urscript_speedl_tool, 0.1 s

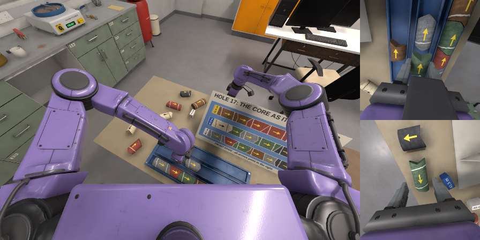R 330 620 527, 0 100 0, -60 0 -80, 63. L 5 610 155, 0 100 0, -46 0 -89, 45. Base. Head 0 59. Camera 696, 0 86 52, 100 0 0

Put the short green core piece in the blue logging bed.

speedl(in_tool([0.000, -0.003, 0.105, 0.00, 0.00, 0.00]), a=5) # right
rq_move(61) # right
speedl(in_tool([0.013, 0.000, 0.092, 0.00, 0.00, 0.00]), a=5) # left
rq_move(163) # left
set_base([0.000, 0.000, 0.00])
set_head([0.00, 0.00])
